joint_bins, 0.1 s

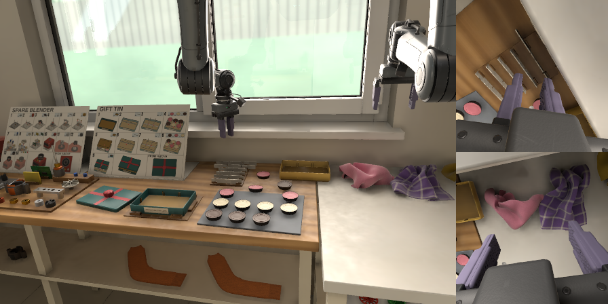R joints -17 1 0 124 8 -97 -8, 361 -262 274, 17 0 -98, 0 -100 0, 94. L joints 7 5 13 80 -56 -85 90, 442 299 152, 1 0 -100, 74 -68 1, 26. Torso joints 757. Base. Camera -700 4 488, 91 24 -33, 23 -97 -6

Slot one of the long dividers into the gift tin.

128 128 128 128 128 128 128 255 123 133 118 126 148 140 139 71 128 128 128 128
